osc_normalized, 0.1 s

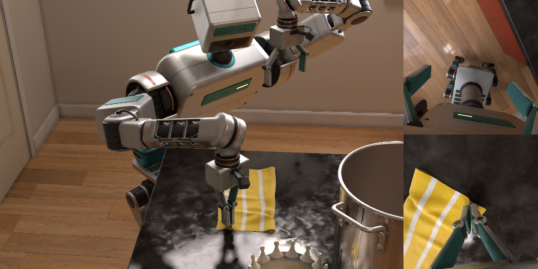R 711 -408 30, 0 0 -100, 0 -100 0, 2. L 409 88 173, 0 0 -100, 0 -100 0, 144. Camera 1749 -1267 1072, -69 52 -50, 62 79 -3

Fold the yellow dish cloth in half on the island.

[0.004, 0.013, 0.050, 0.000, 0.000, 0.000, 1.00, 0.000, 0.000, 0.000, 0.000, 0.000, 0.000, -1.00]
